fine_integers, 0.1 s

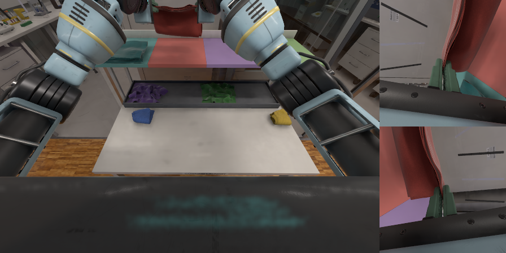R 747 -33 1318, 93 21 -31, 32 0 95, 4. L 749 130 1317, 93 -21 -32, -32 0 -95, 5. Base. Head 0 52. Camera 85 0 1437, 62 0 -78, 0 -100 0
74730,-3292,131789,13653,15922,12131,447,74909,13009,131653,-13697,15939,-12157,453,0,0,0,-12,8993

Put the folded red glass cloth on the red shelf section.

74625,-3288,131833,13633,15909,12141,0,74803,12993,131696,-13683,15926,-12166,0,4494,951,-6,-5,8976
